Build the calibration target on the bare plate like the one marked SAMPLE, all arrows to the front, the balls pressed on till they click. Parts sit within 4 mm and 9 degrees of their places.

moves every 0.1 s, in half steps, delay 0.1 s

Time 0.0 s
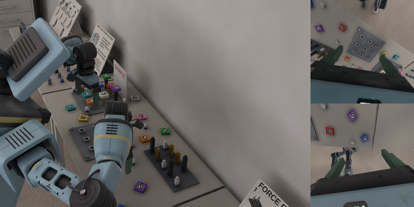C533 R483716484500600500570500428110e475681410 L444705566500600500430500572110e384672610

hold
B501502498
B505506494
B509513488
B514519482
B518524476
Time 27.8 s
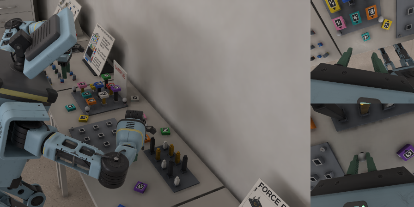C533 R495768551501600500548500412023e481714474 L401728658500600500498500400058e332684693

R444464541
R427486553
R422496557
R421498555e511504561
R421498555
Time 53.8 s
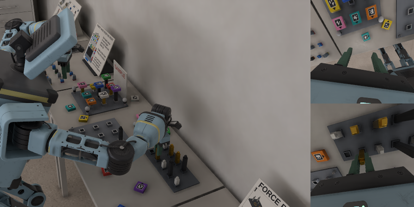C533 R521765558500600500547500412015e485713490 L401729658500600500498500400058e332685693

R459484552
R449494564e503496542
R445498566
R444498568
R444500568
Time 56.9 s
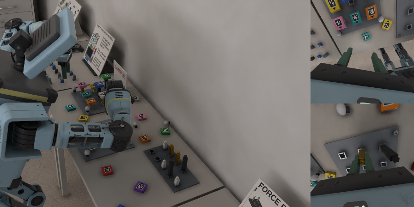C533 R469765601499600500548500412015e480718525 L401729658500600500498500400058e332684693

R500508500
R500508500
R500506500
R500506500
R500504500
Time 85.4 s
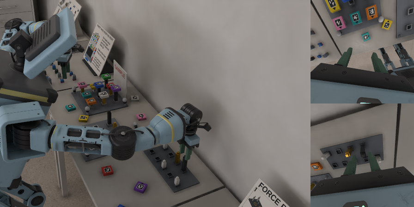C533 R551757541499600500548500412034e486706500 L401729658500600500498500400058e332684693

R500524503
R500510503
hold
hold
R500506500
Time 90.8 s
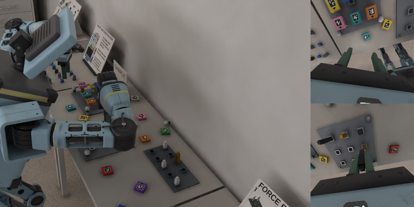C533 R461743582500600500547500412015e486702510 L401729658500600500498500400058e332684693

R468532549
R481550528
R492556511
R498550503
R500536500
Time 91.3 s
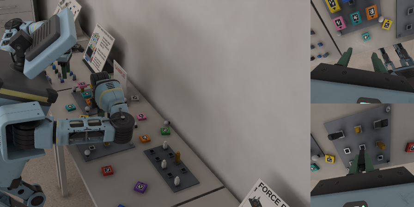C533 R454752593500600500547500412015e483707523 L401729658500600500498500400058e332684693

R500520500
R501508498
hold
hold
hold
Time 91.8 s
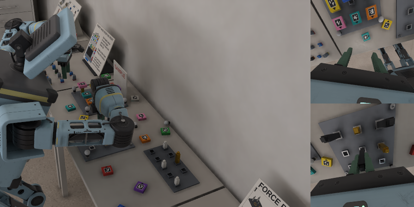C533 R454758593500600500547500412015e483710522 L401729658500600500498500400058e332684693

R498504499
R498508499
R498510499
R501510498
R501512498
R498512499
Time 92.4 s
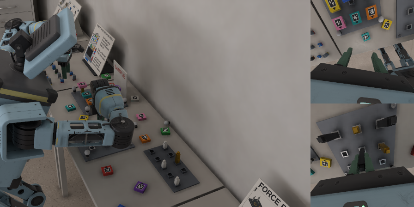C533 R453760593500600500547500412015e483711522 L401729658500600500498500400058e332684693

R498510499
R500508500
R500508500
R500508500
R500508500
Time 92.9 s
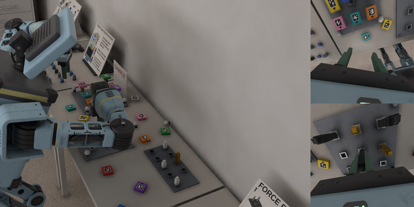C533 R453762593500600500547500412015e483713521 L401729658500600500498500400058e332684693

R500508500
R500508500
R500508500
R500508500
R500506500e501496498
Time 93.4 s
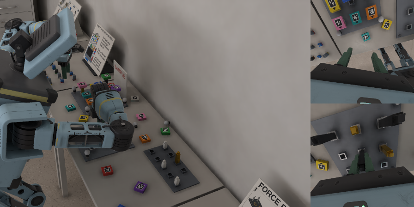C533 R453765593500600500547500412015e482714521 L401729658500600500498500400058e332684693

R500504500
R500504500
hold
R500504500
hold
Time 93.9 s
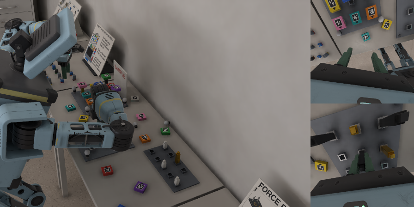C533 R453766592500600500547500412015e482714521 L401729658500600500498500400058e332684693

R500504500
R500506500
hold
R500500500
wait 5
R500500500500500500519
hold
hold
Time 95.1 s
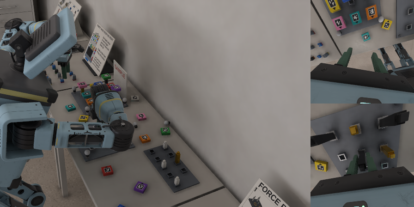C533 R453766592500600500547500412031e482714521 L401729658500600500498500400058e332684693

hold
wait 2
R500494500
R500484500
R500470500
R500456500
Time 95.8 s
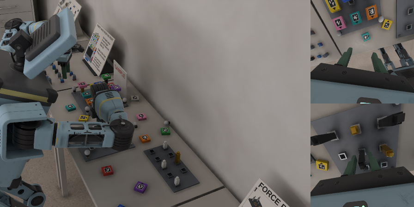C533 R453764592500600500547500412034e483713521 L401729658500600500498500400058e332684693

R500440500
R508430496
R533438480
R559458465
R575480454
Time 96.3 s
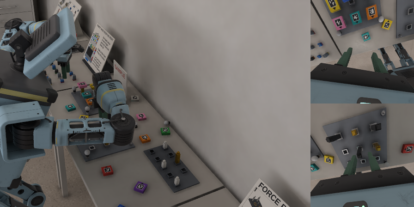C533 R458748590500600500547500412034e484705520 L401729658500600500498500400058e332684693

R578494449e510492430
R580500447e506492432
R581500449
R581500449
R581500449
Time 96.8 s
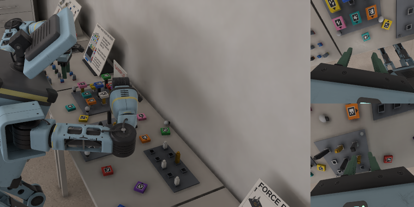C533 R482746574500600500547500412034e486703498 L401729658500600500498500400058e332684693

R581500449
R581502449
R580502450
R580500450e497492468
R581500449e496490472
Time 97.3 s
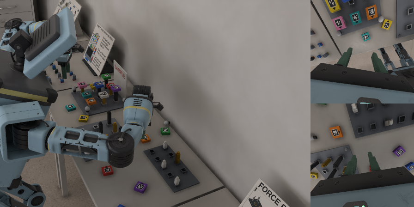C533 R503746562499600500548500412034e485704488 L401729658500600500498500400058e332684693

R581500449e495494476
R581500449e496494482
R576508449
R561522459
R542542471
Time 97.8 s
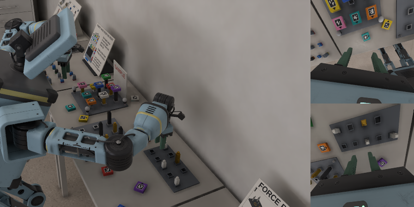C533 R524747548500600500547500412034e484702483 L401729658500600500498500400058e332685693

R522554487
R508558496
R502554501
R499548502
R499534502
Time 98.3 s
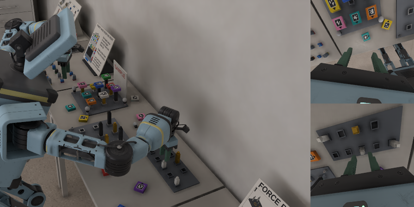C533 R529762545500600500547500412034e484708482 L401729658500600500498500400058e332684693

R500520500
R500510500
hold
hold
hold
R500504500
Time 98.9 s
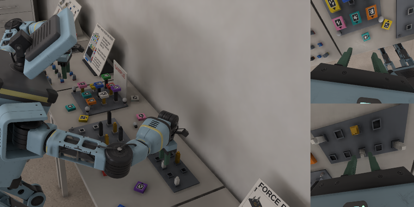C533 R528766545500600500547500412034e484710482 L401729658500600500498500400058e332684693

R501510498
R503518500
R503522500
R500520500e500500503
R500512500
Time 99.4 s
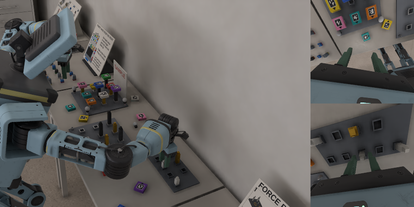C533 R529770545500600500547500412034e483712483 L401729658500600500498500400058e332684693

R502504501
hold
hold
R500500500500500500494
hold
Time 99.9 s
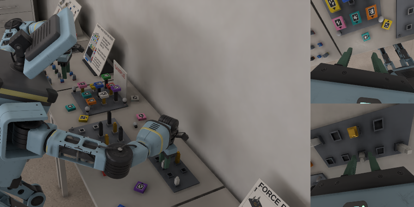C533 R529771545500600500547500412034e483711483 L401729658500600500498500400058e332684693

R500500500500500500494
hold
R500500500500500500494
hold
R500500500500500500494
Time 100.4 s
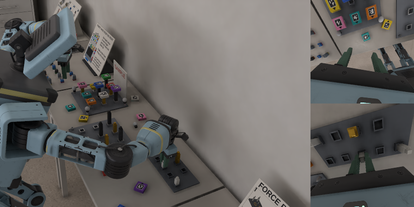C533 R529771545500600500547500412016e483711483 L401729658500600500498500400058e332684693

hold
R500500500500500500495
R500500500500500500504
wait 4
R498492499
R498484499
R498468499
R497456500
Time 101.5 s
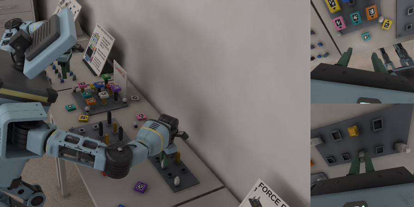C533 R529769545500600500547500412015e484711483 L401729658500600500498500400058e332684693

R495446504
R487442510
R469448522
R452456534
R442464544
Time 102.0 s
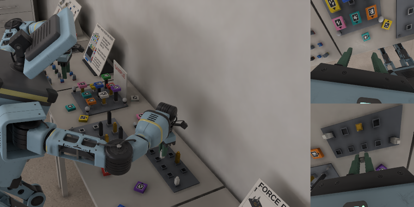C533 R525756547500600500547500412015e484706482 L401729658500600500498500400058e332684693

R438468549e506484519
R436474549499498502500
R436474549
R434476551
R434478551
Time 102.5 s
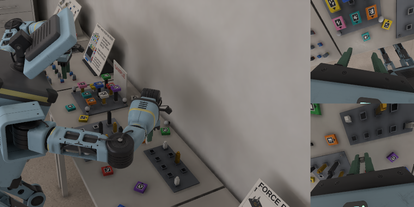C533 R508747560500600500548499412015e485703488 L401729658500600500498500400058e332684693

R433482552
R432486551e504490541
R432490551
R430492553
R432494554
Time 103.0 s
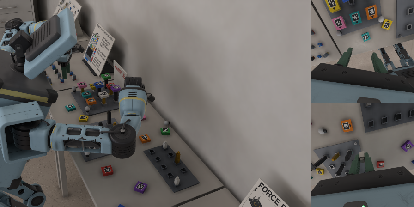C533 R487742576500600499548499412015e486701502 L401729658500600500498500400058e332685693

R432498551
R433500549
R433500549
R432500551e490494560
R433500552e486492562
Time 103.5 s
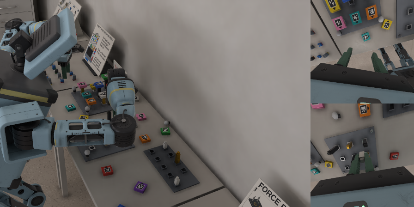C533 R470742588500600499548500412015e485701515 L401729658500600500498500400058e332685693

R433498552e482494564
R432500551
R432504551
R438512549
R452530537
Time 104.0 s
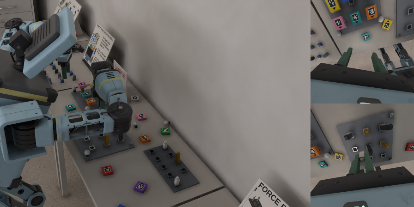C533 R451742603500600499548499412015e480700533 L401729658500600500498500400058e332684693

R469550522
R486558509
R498558503
R502554501
R500548500e501520496
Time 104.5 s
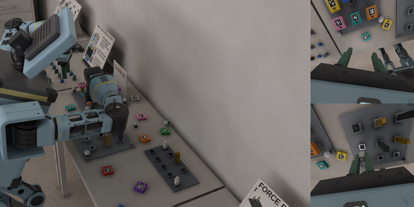C533 R444754608500600499548500412015e476707539 L401729658500600500498500400058e332684693

R500534500
R501520498
R501508498
hold
hold
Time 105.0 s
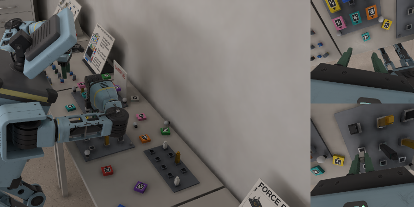C533 R444763608500600500548500412015e476711538 L401728658500600500498500400058e332684693

hold
R500502500
R502506501
R502510501500502500500
R502512501
R502512501
R503512500501500498500
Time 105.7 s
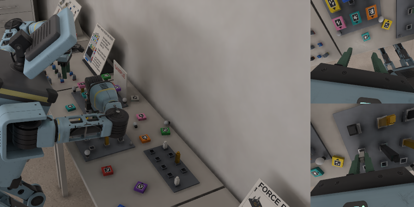C533 R444765608500600500547500412015e476712538 L401729658500600500498500400058e332684693

R503510500
R502508501
R499506502
R500508500
R500510500
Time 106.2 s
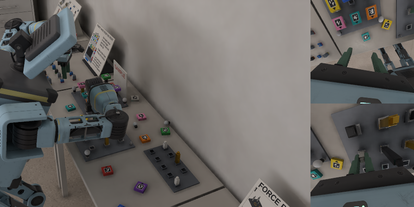C533 R445767608500600500547500412015e476714538 L401729658500600500498500400058e332684693

R500508500
R500508500
R500508500
R500508500
R500506500
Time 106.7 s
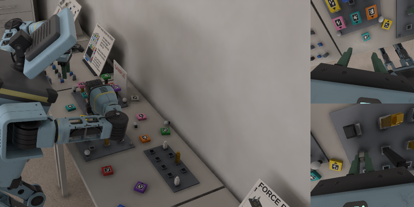C533 R445770608500600500547500412015e476715538 L401729658500600500498500400058e332684693

R500506500
hold
R500502500
R500504500
hold
R500506500
hold
R500500500
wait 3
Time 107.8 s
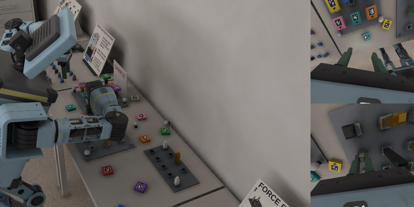C533 R445771608500600500547500412015e476716538 L401729658500600500498500400058e332684693

hold
hold
R500500500500500500519
hold
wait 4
R500492500
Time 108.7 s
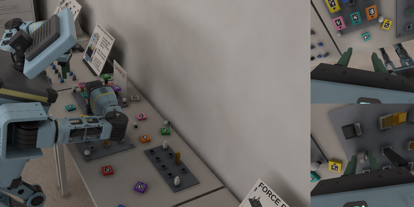C533 R445771608500600500547500412034e476716538 L401729658500600500498500400058e332684693

R500484500
R500468500
R500454500
R500436500
R504422498
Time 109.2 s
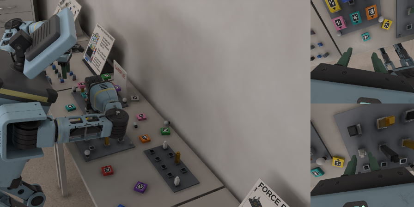C533 R445762608501600500547500412034e476712538 L401729658500600500498500400058e332684693

R520422490
R540432477
R562460464e523474452
R578488456e526486439
R586500452
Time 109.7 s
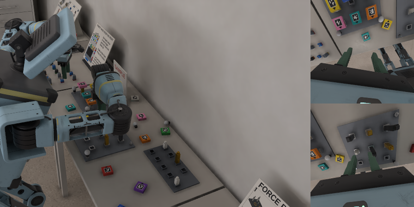C533 R455746602501600500547500412034e480703532 L401729658500600500498500400058e332684693

R587500451
R586500452
R586500452
R588502453
R588500453
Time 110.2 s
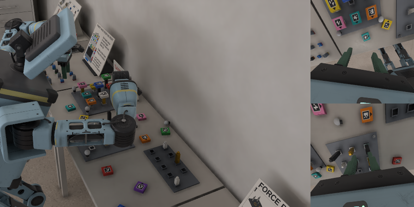C533 R482746588500600500547500412034e486703512 L401729658500600500498500400058e332685693

R585500454e504492455
R586500452e503490460
R584500451500500500500e502494464
R584502451e501498468
R585500454e500494477
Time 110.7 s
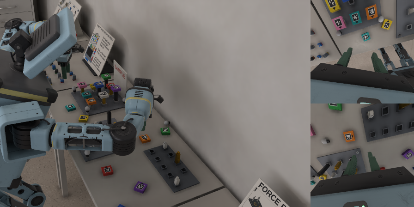C533 R503746576500600500547500412034e486702502 L401729658500600500498500400058e332684693

R585502454
R585502454
R586502449
R584498451
R583500453
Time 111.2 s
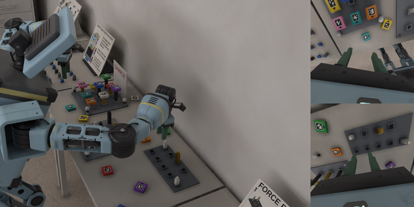C533 R527746563500600500547500412034e486701498 L401729658500600500498500400058e332684693

R577510458
R568524463498500499500
R542544477
R519558492
R506558499
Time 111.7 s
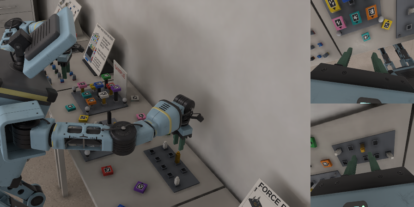C533 R544755553499600500547500412034e486704503 L401729658500600500498500400058e332684693

R500550500e501518498
R499536502
R499520502
R499508502
R500504500
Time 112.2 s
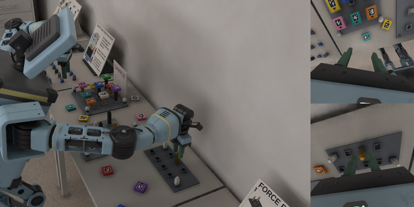C533 R544763553500600500547500412034e486707503 L401728658500600500498500400058e332684693

hold
hold
R500504500
R502510501
R502518501
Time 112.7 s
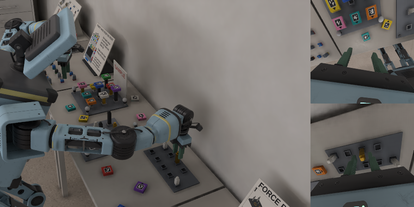C533 R544764553500600500547500412034e486707503 L401729658500600500498500400058e332684693

R500522500
R501518498
R501512498
R500506500
hold
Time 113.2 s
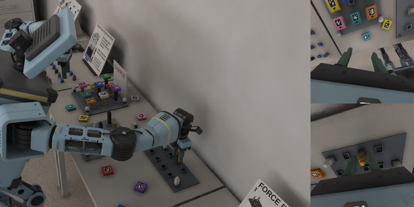C533 R544769553500600500547500412034e486709503 L401729658500600500498500400058e332684693

R500500500500500500494
hold
R500500500500500500494
hold
R500500500500500500494
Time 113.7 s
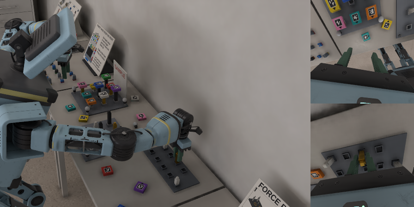C533 R544769553500600500547500412022e486710503 L401729658500600500498500400058e332684693

hold
R500500500500500500494
hold
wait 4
R500492500
R500482500
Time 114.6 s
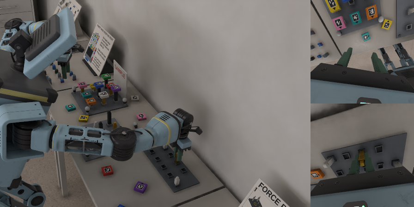C533 R544769553500600500548500412016e486710503 L401729658500600500498500400058e332684693

R499468502
R492456501
R472452501
R450458503
R430474503502500501500e498490443
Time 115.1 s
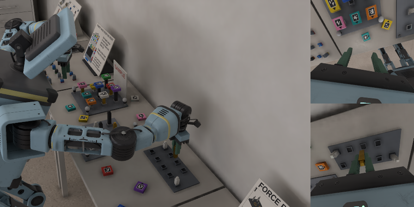C533 R540758554500600500547500412016e486706500 L401729658500600500498500400058e332684693

R419488501
R413496499
R412496501
R412496504
R412496504
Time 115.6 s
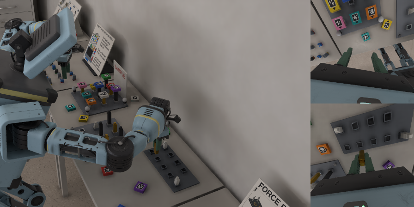C533 R517755554501600500548500412016e485706485 L401729658500600500498500400058e332684693

R410496503e495498476
R410496503e494496481
R412496504e497500488
R412494504e498500493
R410498503e500502497
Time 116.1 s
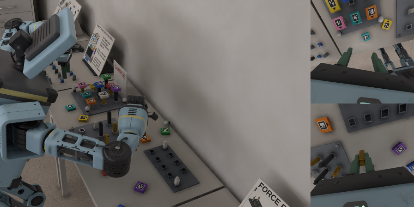C533 R493754555500600500548500412016e483706479 L401729658500600500498500400058e332684693

R412494504
R411498505
R412494507
R415496513
R416498525
